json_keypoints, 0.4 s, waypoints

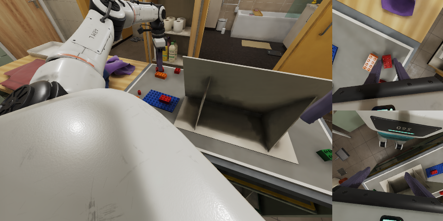R 304 -32 317, 0 0 -100, 1 100 0, 128. L 481 644 40, 0 0 -100, 38 92 0, 44. Base. Head 54 49. Camera 116 64 418, 38 54 -75, 81 -58 0
{"right": {"points": [303.7, -32.1, 436.5, 303.1, -105.6, 316.2, 304.1, 42.4, 316.9]}, "left": {"points": [480.6, 643.8, 159.8, 493.2, 673.9, 39.9, 468.5, 614.4, 39.7]}, "base": [0.0, 0.0, 0.000], "head": [0.951, 0.851]}

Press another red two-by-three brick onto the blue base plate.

{"right": {"points": [303.4, -32.4, 436.5, 302.8, -105.9, 316.2, 303.8, 42.1, 316.8]}, "left": {"points": [480.4, 644.0, 150.6, 493.2, 673.9, 30.7, 468.4, 614.5, 30.5]}, "head": [0.948, 0.851]}
